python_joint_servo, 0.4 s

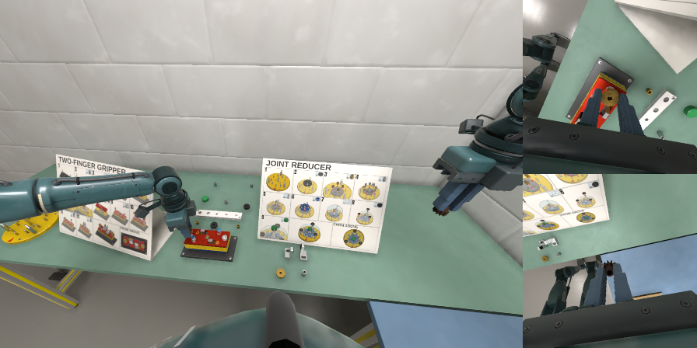R joints 106 73 -88 111 -79 104 -140, 391 -349 327, 0 -1 -100, 0 -100 1, 13. L joints 82 58 -103 105 81 -73 158, 429 278 99, -1 0 -100, 95 32 -1, 26. Torso joints 454. Base. Head 5 38. Camera 115 8 594, 78 7 -62, 9 -100 0
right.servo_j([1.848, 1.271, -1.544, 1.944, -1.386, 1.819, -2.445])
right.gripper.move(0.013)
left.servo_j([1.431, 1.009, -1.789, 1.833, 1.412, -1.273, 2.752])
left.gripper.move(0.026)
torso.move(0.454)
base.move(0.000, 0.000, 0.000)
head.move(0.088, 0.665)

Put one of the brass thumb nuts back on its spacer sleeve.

right.servo_j([1.848, 1.270, -1.544, 1.942, -1.386, 1.819, -2.446])
right.gripper.move(0.000)
left.servo_j([1.429, 1.004, -1.789, 1.832, 1.406, -1.274, 2.330])
left.gripper.move(0.000)
